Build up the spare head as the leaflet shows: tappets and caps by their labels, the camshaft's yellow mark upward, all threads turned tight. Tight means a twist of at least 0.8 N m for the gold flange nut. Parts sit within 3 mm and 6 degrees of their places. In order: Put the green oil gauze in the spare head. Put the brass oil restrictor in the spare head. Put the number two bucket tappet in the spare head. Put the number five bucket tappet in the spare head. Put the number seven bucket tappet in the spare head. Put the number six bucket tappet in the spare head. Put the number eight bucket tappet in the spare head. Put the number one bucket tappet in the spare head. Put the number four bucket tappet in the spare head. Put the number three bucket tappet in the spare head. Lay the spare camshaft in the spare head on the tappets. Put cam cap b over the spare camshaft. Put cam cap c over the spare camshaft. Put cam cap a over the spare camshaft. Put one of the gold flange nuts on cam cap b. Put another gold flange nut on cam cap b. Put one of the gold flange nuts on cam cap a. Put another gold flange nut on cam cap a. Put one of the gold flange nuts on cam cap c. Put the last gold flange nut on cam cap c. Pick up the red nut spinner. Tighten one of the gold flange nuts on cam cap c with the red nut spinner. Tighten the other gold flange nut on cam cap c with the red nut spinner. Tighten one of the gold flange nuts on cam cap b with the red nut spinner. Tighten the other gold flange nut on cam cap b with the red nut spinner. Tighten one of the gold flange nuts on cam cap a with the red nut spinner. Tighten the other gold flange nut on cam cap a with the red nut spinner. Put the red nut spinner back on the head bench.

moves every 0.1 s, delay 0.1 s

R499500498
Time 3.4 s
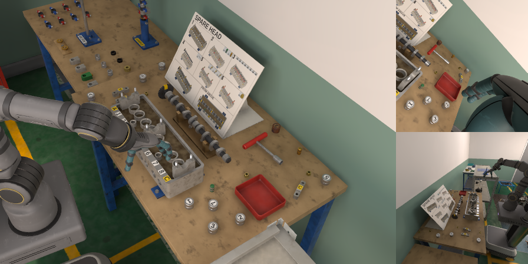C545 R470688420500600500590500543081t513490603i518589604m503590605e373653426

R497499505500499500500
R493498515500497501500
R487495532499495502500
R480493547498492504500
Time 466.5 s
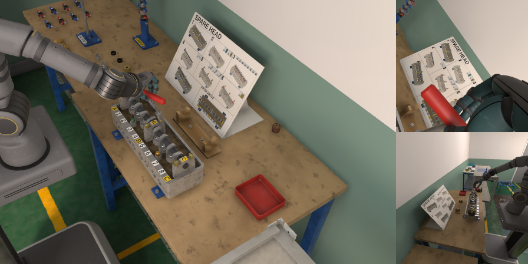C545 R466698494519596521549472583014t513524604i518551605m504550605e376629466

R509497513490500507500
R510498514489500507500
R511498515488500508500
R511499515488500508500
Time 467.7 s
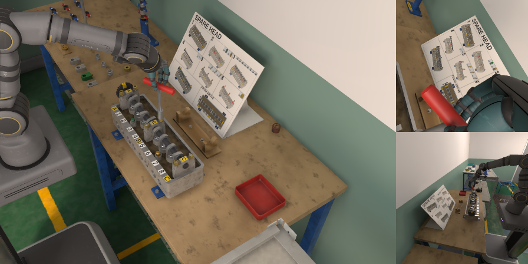C545 R472697502500600495552504586013t513524604i518550605m504550605e386630470

R501502500500518500500
R501502500500514500500
R501502500500509500500
R501502500
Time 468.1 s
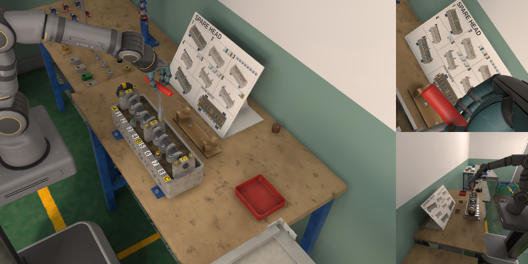C545 R472698502499600495567505574013t513525604i518550605m504549605e383630470

hold
hold
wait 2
R501496500
R501492500
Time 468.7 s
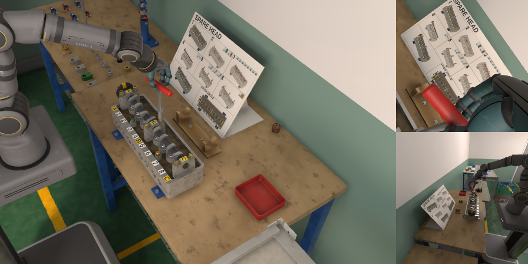C545 R472698502499600495569504572012t513525604i518550605m504549605e382630470

R502488501
R503486502
R506486505
R508488506
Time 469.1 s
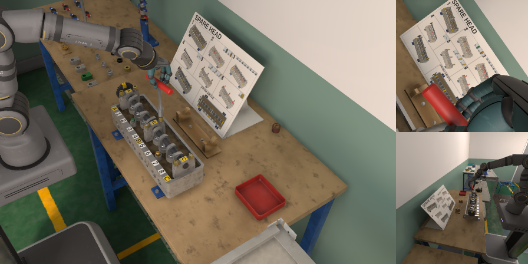C545 R472696503499600495569505572012t513525604i518550605m504549605e382629470

R506492505
R504495503
hold
hold
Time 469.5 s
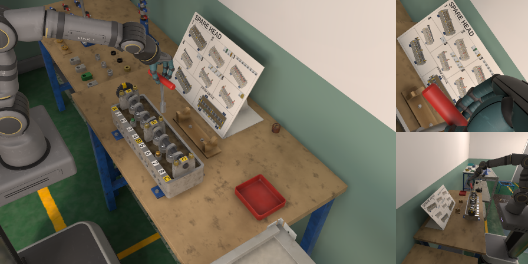C545 R474693504499600495569505572012t513525604i518550605m504549605e383630470

hold
R501491500
R500484498501500499500
R494481492504498496500
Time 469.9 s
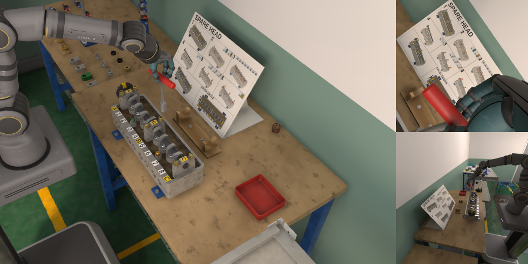C545 R474691504499600495569504572012t513525604i518550605m504549605e383630470

R488485484508495493500
R482496476513493489500
R478507471516491487500m500491495
R478517470517491487500
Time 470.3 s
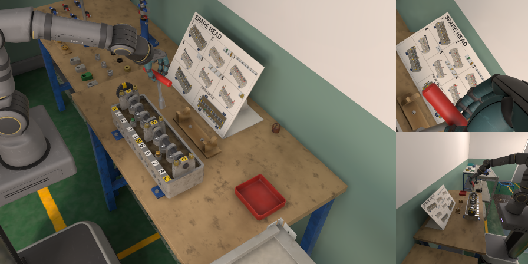C545 R470688500507600504565492576012t513525604i518550605m504549605e377629468

R480523472517491487500
R487524479513493490500
R493523487509496492500
R497516494505498496500
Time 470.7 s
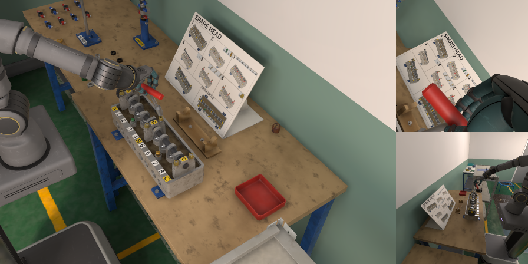C545 R464695492520595523555470578012t513525604i518550605m503549605e371628465

R499509498
hold
hold
hold
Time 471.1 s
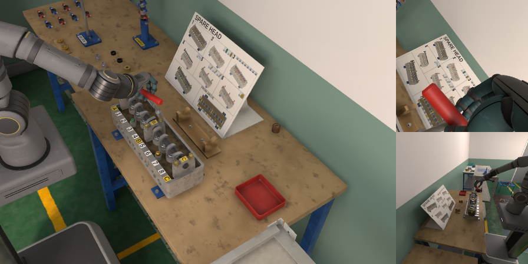C545 R464698492521595525554467578012t513525604i518550605m503549605e372629465

hold
R500499501500499501500
R499500502
R499502502500499502500
R500505501
R501505501
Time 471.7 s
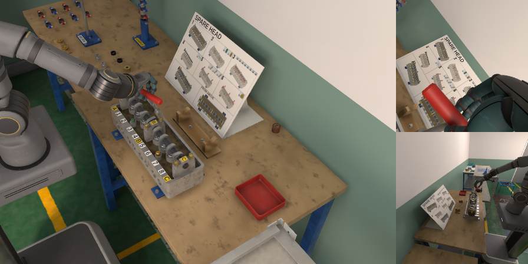C545 R464698492520595525554468578012t513525604i518550605m503549605e372629465

R501504501
R502503502
R502502503
R503501504
